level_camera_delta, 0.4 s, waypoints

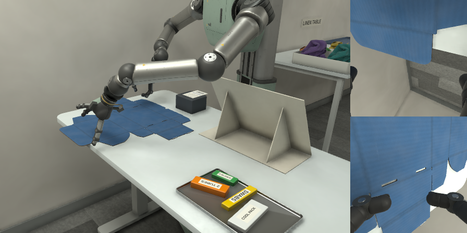R -179 537 1585, -48 77 -43, -58 -64 -51, 40, tips 0 -29 129, 23 101 130, 0 28 130, -23 101 130. L -332 537 1165, -57 81 17, 43 47 -77, 126, tips 0 76 145, 23 -100 131, 0 -74 147, -23 -100 131. Base. Camera 1361, 1 38 92, 100 -2 0

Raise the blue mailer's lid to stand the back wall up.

R500500500500500500524t500482514i500489508m500520513r500489508 L500500500500500500500t500500500i500498498m500500500r500497497 B500500500
